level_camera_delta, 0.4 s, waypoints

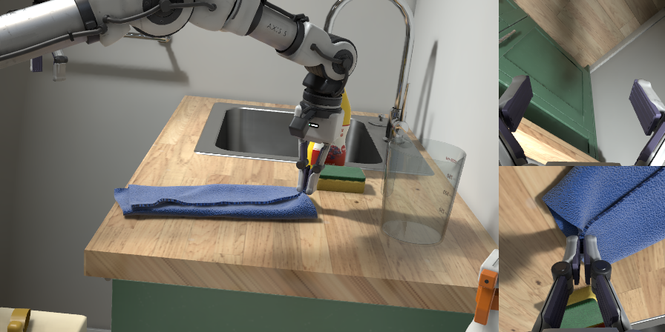R 130 367 1064, -5 100 2, -92 -5 39, 3. L -424 305 1474, 0 100 0, -68 0 74, 96. Camera 412, 3 31 95, 100 -9 0

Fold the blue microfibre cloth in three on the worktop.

R495464501500500500498 L500500500500500500500
